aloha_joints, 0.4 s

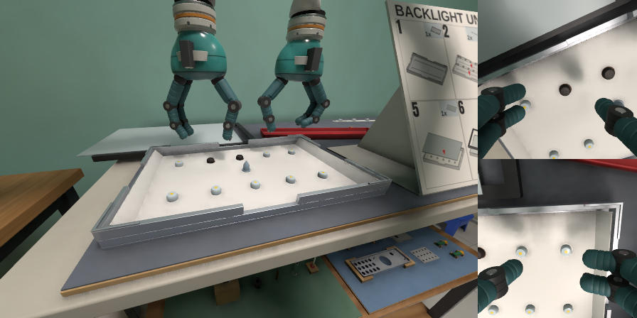R joints 129 70 -112 108 -72 64 -34, 488 -209 895, 0 3 -100, -1 -100 -3, 51, tips 0 -41 141, 12 29 131, -12 27 131. L joints 114 32 -79 85 -85 87 -40, 492 -32 897, -1 1 -100, -45 -89 -1, 66, tips 0 45 146, 12 -38 146, -12 -39 146. Torso joints 418. Base. Head -14 26. Camera 190 -23 980, 87 -22 -44, -25 -97 0
[1.984, 0.561, -1.385, 1.483, -1.479, 1.511, -0.693, 0.52, 0.000, 0.045, 0.146, 0.012, -0.038, 0.146, -0.012, -0.039, 0.146, 2.251, 1.225, -1.963, 1.881, -1.258, 1.123, -0.599, 0.41, 0.000, -0.041, 0.141, 0.012, 0.029, 0.131, -0.012, 0.027, 0.131, 0.418, 0.000, 0.000, 0.000, -0.249, 0.452]

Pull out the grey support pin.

[2.043, 0.368, -1.395, 1.462, -1.476, 1.542, -0.655, 0.52, 0.000, 0.042, 0.145, 0.012, -0.041, 0.147, -0.012, -0.041, 0.147, 2.311, 1.389, -2.043, 2.095, -1.341, 1.131, -0.542, 0.24, 0.000, -0.026, 0.130, 0.012, 0.020, 0.131, -0.012, 0.020, 0.131, 0.419, 0.000, 0.000, 0.000, -0.248, 0.451]
